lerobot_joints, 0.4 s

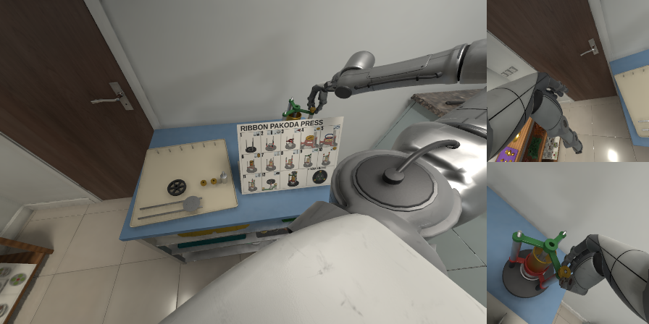R joints 79 117 -108 110 72 -30 44, 473 -693 222, -2 0 -100, 94 -33 -2, 20, tips 16 33 134, 26 70 136, 7 68 135, -11 44 64. L joints 62 69 -19 124 75 -106 57, 582 312 465, 0 0 -100, -100 0 0, 104, tips 9 10 133, 25 -112 135, 7 -113 135, -11 -113 131. Torso joints 748. Base. Head -35 50. Camera 117 -46 641, 52 -36 -77, -57 -82 0
{"right_j1.pos": 79.2, "right_j2.pos": 116.6, "right_j3.pos": -107.9, "right_j4.pos": 110.2, "right_j5.pos": 72.3, "right_j6.pos": -29.5, "right_j7.pos": 43.6, "right_grip.pos": 19, "right_thumb_x.pos": 15.7, "right_thumb_y.pos": 32.8, "right_thumb_z.pos": 133.9, "right_index_x.pos": 26.2, "right_index_y.pos": 70.1, "right_index_z.pos": 136.1, "right_middle_x.pos": 6.8, "right_middle_y.pos": 67.7, "right_middle_z.pos": 134.9, "right_ring_x.pos": -10.7, "right_ring_y.pos": 44.0, "right_ring_z.pos": 64.0, "left_j1.pos": 61.8, "left_j2.pos": 69.1, "left_j3.pos": -18.8, "left_j4.pos": 124.1, "left_j5.pos": 75.1, "left_j6.pos": -106.4, "left_j7.pos": 56.8, "left_grip.pos": 100, "left_thumb_x.pos": 8.8, "left_thumb_y.pos": 9.9, "left_thumb_z.pos": 133.1, "left_index_x.pos": 24.9, "left_index_y.pos": -112.5, "left_index_z.pos": 134.8, "left_middle_x.pos": 6.5, "left_middle_y.pos": -112.6, "left_middle_z.pos": 135.3, "left_ring_x.pos": -11.3, "left_ring_y.pos": -113.2, "left_ring_z.pos": 131.3, "t1.pos": 747.7, "forward.pos": 0.0, "left.pos": 0.0, "turn_left.pos": 0.0, "pan.pos": -35.0, "tilt.pos": 50.4}

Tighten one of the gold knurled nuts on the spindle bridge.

{"right_j1.pos": 84.2, "right_j2.pos": 111.3, "right_j3.pos": -111.9, "right_j4.pos": 114.9, "right_j5.pos": 53.3, "right_j6.pos": -59.0, "right_j7.pos": 100.7, "right_grip.pos": 5, "right_thumb_x.pos": 15.7, "right_thumb_y.pos": 43.0, "right_thumb_z.pos": 131.2, "right_index_x.pos": 24.7, "right_index_y.pos": 62.6, "right_index_z.pos": 134.2, "right_middle_x.pos": 6.4, "right_middle_y.pos": 63.9, "right_middle_z.pos": 133.5, "right_ring_x.pos": -10.7, "right_ring_y.pos": 45.0, "right_ring_z.pos": 61.0, "left_j1.pos": 61.8, "left_j2.pos": 69.1, "left_j3.pos": -18.9, "left_j4.pos": 124.0, "left_j5.pos": 74.9, "left_j6.pos": -106.3, "left_j7.pos": 56.7, "left_grip.pos": 100, "left_thumb_x.pos": 8.8, "left_thumb_y.pos": 9.9, "left_thumb_z.pos": 133.1, "left_index_x.pos": 24.9, "left_index_y.pos": -112.5, "left_index_z.pos": 134.8, "left_middle_x.pos": 6.5, "left_middle_y.pos": -112.6, "left_middle_z.pos": 135.3, "left_ring_x.pos": -11.3, "left_ring_y.pos": -113.2, "left_ring_z.pos": 131.3, "t1.pos": 747.8, "forward.pos": 0.0, "left.pos": 0.0, "turn_left.pos": 0.0, "pan.pos": -34.9, "tilt.pos": 50.4}
